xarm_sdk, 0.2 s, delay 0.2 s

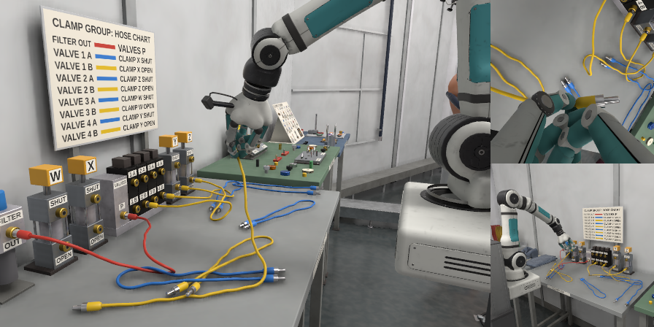R 532 27 230, 37 -22 -90, -25 -96 13, 13, tips 0 -8 146, -20 7 93, 15 22 146, -5 7 148, 12 4 124. Base. Camera 159 806 393, 40 -89 -22, -91 -41 1
arm.set_servo_cartesian([532.4, 26.5, 230.3, 171.5, -24.5, -10.9])
arm.set_gripper_position(71)
arm.move_thumb(0.0, -8.4, 146.3)
arm.move_index(-19.9, 6.8, 93.1)
arm.move_middle(15.0, 21.8, 146.4)
arm.move_ring(-5.4, 7.1, 147.9)
arm.move_little(12.4, 3.7, 124.3)
base.move(0.0, 0.0, 0.0)

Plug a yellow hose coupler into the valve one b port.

arm.set_servo_cartesian([536.4, -12.1, 227.9, 171.2, -24.5, -14.5])
arm.set_gripper_position(0)
arm.move_thumb(0.0, -4.1, 143.8)
arm.move_index(-20.0, 6.7, 93.9)
arm.move_middle(17.1, 19.9, 147.6)
arm.move_ring(-3.4, 3.2, 145.7)
arm.move_little(12.7, 3.6, 124.0)
base.move(0.1, -0.1, 0.0)
